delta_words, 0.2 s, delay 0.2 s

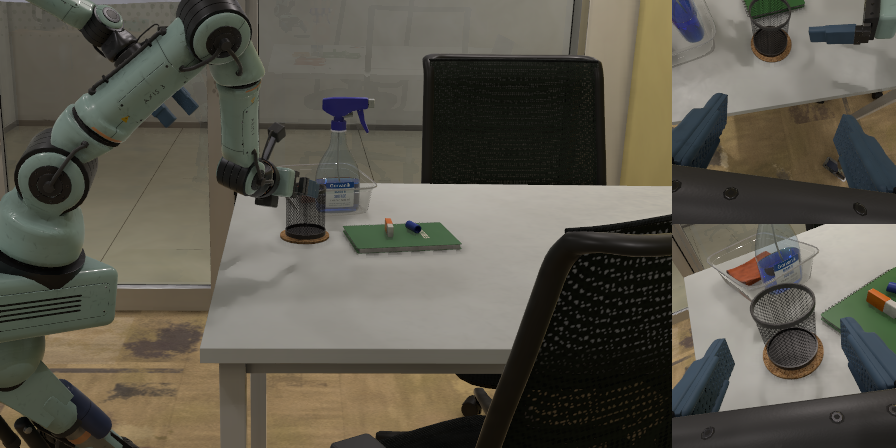R -81 451 1710, 32 34 89, 94 0 -34, 94. L -302 332 1818, 67 72 -15, -28 6 -96, 94. Camera 1337, 1 29 96, 100 -2 0

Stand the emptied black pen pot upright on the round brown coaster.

done
